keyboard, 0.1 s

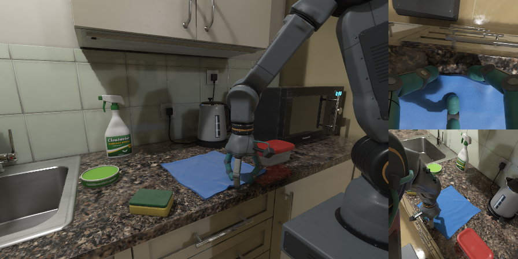R 136 280 520, 0 100 0, -100 0 -8, 45, tips 0 -30 146, 26 15 147, -26 15 146. Camera 297, 0 22 97, 100 2 0

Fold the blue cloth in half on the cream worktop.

> x9 thumb 0 3 0 index -2 -2 0 middle 2 -1 0
